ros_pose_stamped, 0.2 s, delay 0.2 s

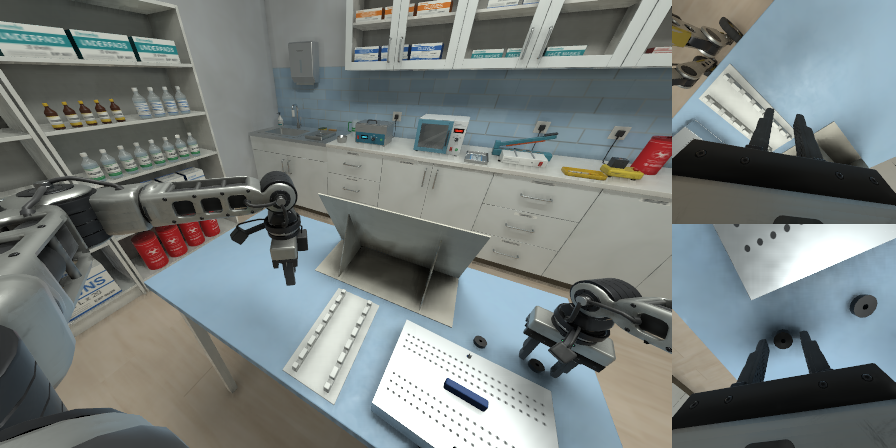R 531 -240 28, 0 1 -100, 24 97 1, 44. L 400 302 157, 0 0 -100, 82 57 0, 29. Base. Camera 119 40 539, 74 38 -55, 46 -89 0
right_pose: {position: {x: 0.5315, y: -0.2404, z: 0.0275}, orientation: {x: -0.122, y: -0.993, z: -0.003, w: 0.002}}
right_gripper: {position: 0.0440}
left_pose: {position: {x: 0.4003, y: 0.3017, z: 0.1571}, orientation: {x: -0.463, y: -0.886, z: 0.001, w: 0.001}}
left_gripper: {position: 0.0287}
base: {forward: 0.0000, left: 0.0000, turn_left: 0.000}

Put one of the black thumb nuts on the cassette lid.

right_pose: {position: {x: 0.5314, y: -0.2411, z: 0.0161}, orientation: {x: -0.122, y: -0.992, z: -0.002, w: 0.001}}
left_pose: {position: {x: 0.4002, y: 0.3016, z: 0.1570}, orientation: {x: -0.463, y: -0.886, z: 0.001, w: 0.001}}
